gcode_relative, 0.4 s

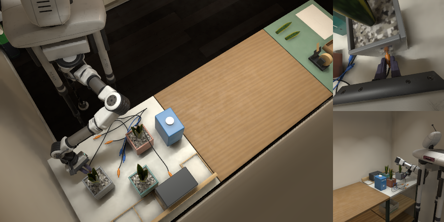R 719 -73 45, 41 40 -82, 40 -89 -23, 12. Base. Camera 1113 162 1465, -39 16 -91, 31 95 4

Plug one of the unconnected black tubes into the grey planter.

G91 G1 X-1.1 Y2.4 Z-0.1 A-15.4 B-6.6 C0.9 S0.2
